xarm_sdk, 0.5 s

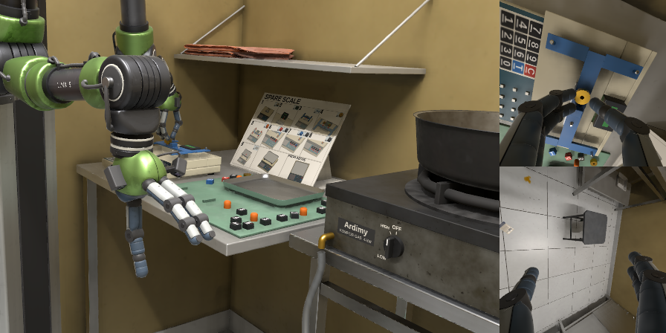R 335 -397 148, 48 -34 -81, 66 -47 59, 126, tips 0 -75 146, 12 74 147, -12 74 147. L 63 727 117, -1 -2 -100, 52 86 -2, 19, tips 0 18 145, 12 -18 147, -12 -17 147. Base. Camera 498 -1076 423, -8 97 -21, 99 9 5
right.set_servo_cartesian([335.3, -397.3, 148.2, 144.2, 0.0, 54.8])
right.set_gripper_position(850)
right.move_thumb(0.0, -74.9, 145.6)
right.move_index(11.5, 73.7, 146.7)
right.move_middle(-11.5, 73.7, 146.7)
left.set_servo_cartesian([62.6, 727.4, 117.3, -178.8, 0.4, 148.9])
left.set_gripper_position(125)
left.move_thumb(0.0, 18.3, 145.5)
left.move_index(11.5, -17.9, 146.7)
left.move_middle(-11.5, -16.8, 146.9)
base.move(0.0, 0.0, 0.0)

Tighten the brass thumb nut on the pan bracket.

right.set_servo_cartesian([335.5, -397.6, 148.0, 144.2, -0.1, 54.8])
right.move_thumb(0.0, -74.8, 145.6)
right.move_index(11.5, 73.6, 146.8)
right.move_middle(-11.5, 73.6, 146.8)
left.set_servo_cartesian([64.1, 727.3, 111.5, -179.8, -0.1, 119.7])
left.set_gripper_position(61)
left.move_thumb(0.0, 11.5, 144.1)
left.move_index(11.5, -12.8, 145.3)
left.move_middle(-11.5, -11.1, 145.5)
base.move(0.0, -0.1, 0.0)
